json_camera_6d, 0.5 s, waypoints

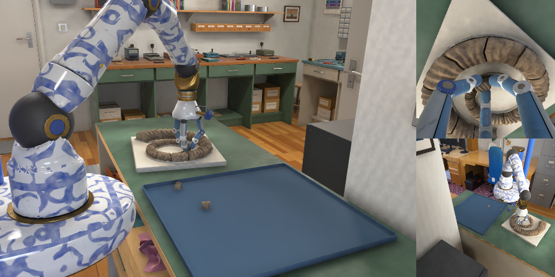R -67 21 1192, -2 95 31, -94 9 -32, 16, tips 0 -16 147, 12 8 146, -15 9 147. Base. Camera 441, 2 -95 -32
{"arm": {"position": [-0.067, 0.021, 1.192], "rotation": [0.331, 0.302, -0.894, -0.944, 0.089, -0.319], "gripper": 0.016, "thumb": [0.000, -0.016, 0.147], "index": [0.012, 0.008, 0.146], "middle": [-0.015, 0.009, 0.147]}, "base": [0.000, 0.000, 0.000]}

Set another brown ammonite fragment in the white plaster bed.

{"arm": {"position": [-0.065, 0.025, 1.194], "rotation": [0.374, 0.301, -0.877, -0.927, 0.099, -0.362], "gripper": 0.014, "thumb": [0.000, -0.016, 0.146], "index": [0.012, 0.008, 0.146], "middle": [-0.015, 0.008, 0.146]}, "base": [0.000, 0.000, 0.000]}
